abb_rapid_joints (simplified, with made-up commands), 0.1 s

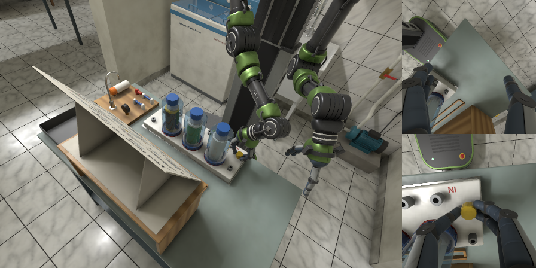R joints -59 32 39 -21 -106 -31, 363 178 61, 0 0 -100, -1 100 0, 21, tips 0 -22 146, 12 17 148, -12 16 147. L joints 24 -13 123 -10 -71 -164, 400 384 207, 0 0 -100, 77 64 0, 126, tips 0 75 145, 12 -73 147, -12 -73 147. Torso joints 783. Base. Camera 907 275 750, -57 -32 -76, -60 79 12
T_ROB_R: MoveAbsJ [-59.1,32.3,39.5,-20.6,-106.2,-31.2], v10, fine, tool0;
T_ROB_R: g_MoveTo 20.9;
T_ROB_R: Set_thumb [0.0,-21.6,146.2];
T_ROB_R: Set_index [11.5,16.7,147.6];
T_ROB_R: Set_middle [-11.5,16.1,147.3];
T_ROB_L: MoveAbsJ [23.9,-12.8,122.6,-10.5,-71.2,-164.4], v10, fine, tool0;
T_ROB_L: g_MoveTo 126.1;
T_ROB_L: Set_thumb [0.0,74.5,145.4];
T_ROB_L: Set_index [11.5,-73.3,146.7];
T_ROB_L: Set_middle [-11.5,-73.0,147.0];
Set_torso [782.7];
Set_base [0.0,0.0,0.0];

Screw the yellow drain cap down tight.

T_ROB_R: MoveAbsJ [-59.1,32.3,39.5,-20.7,-106.2,-31.2], v10, fine, tool0;
T_ROB_R: g_MoveTo 4.1;
T_ROB_R: Set_thumb [0.0,-8.6,142.2];
T_ROB_R: Set_index [11.5,8.7,144.6];
T_ROB_R: Set_middle [-11.5,11.1,145.3];
T_ROB_L: Set_thumb [0.0,74.5,145.5];
T_ROB_L: Set_index [11.5,-73.2,146.8];
T_ROB_L: Set_middle [-11.5,-72.9,147.0];
